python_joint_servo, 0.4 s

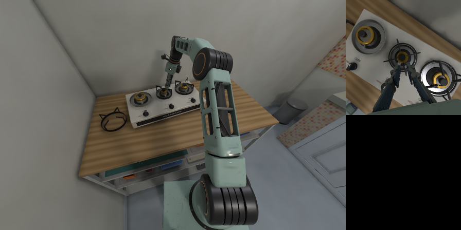R joints 1 53 20 51 -4 69 -55, 706 142 1032, 10 23 -97, 91 -42 0, 22. Torso joints 379. Camera -2 132 1513, 66 -2 -75, -3 -100 0
arm.servo_j([0.026, 0.926, 0.341, 0.894, -0.067, 1.209, -0.957])
arm.gripper.move(0.022)
torso.move(0.379)

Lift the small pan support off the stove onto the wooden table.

arm.servo_j([0.025, 0.936, 0.339, 0.909, -0.070, 1.183, -0.957])
